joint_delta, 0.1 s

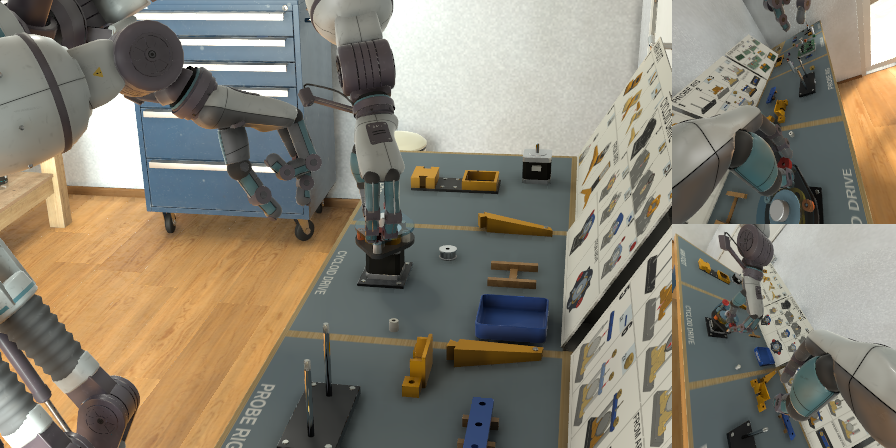R joints 85 85 -48 130 77 -52 3, 618 -333 255, 32 -7 -95, 73 65 20, 10, tips 21 36 153, 24 79 155, 9 55 93. L joints 147 22 -135 108 104 -16 10, 680 -66 112, -1 0 -100, -45 89 0, 16, tips 21 -39 153, 34 -75 154, 9 -76 154. Torso joints 443. Base. Camera 950 -1467 691, -21 90 -37, 98 22 -4

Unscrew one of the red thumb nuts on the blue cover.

R500500500500501501499501t500500500i500500500m500500500 L548452433513448562631485t502486496i499507498m500507497
